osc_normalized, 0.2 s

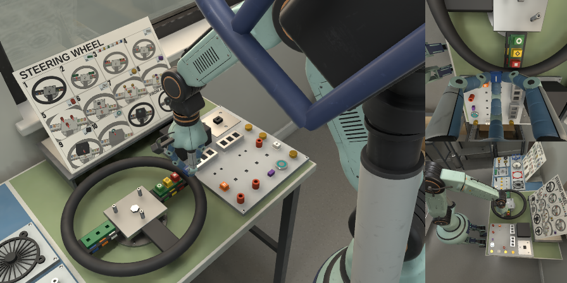R 430 48 121, 0 6 -100, 83 -56 -3, 13, tips 0 -18 146, 16 9 146, -6 3 146. Base. Camera -84 494 823, 51 -53 -68, -75 -66 -5

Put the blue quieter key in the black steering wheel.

[0.062, 0.236, -0.002, 0.011, -0.001, -0.001, 1.00, 0.000, 0.000, 0.000, 0.000, 0.000, 0.000, 0.000, 0.000, 0.000, 0.000, 0.000, 0.000]
